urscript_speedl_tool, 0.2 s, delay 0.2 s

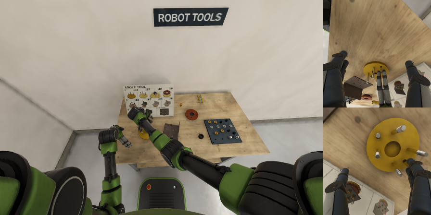R -128 798 457, 0 100 0, -65 0 -76, 126, tips 0 -75 146, 12 74 146, -12 74 147. L -260 749 319, 22 97 13, -50 0 86, 126, tips 0 75 145, 12 -74 147, -12 -74 147. Base. Head 0 52. Camera 846, 0 79 62, 100 0 0

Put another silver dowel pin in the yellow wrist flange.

speedl(in_tool([0.000, 0.000, 0.000, 0.00, 0.00, 0.00]), a=5) # right
rq_move(0) # right
set_thumb([0.000, 0.000, 0.000]) # right
set_index([0.000, 0.000, 0.000]) # right
set_middle([0.000, 0.000, 0.000]) # right
speedl(in_tool([0.000, 0.000, 0.000, 0.00, 0.00, 0.00]), a=5) # left
rq_move(0) # left
set_thumb([0.000, 0.000, 0.000]) # left
set_index([0.000, 0.000, 0.000]) # left
set_middle([0.000, 0.000, 0.000]) # left
set_base([0.000, 0.000, 0.00])
set_head([0.00, 0.00])
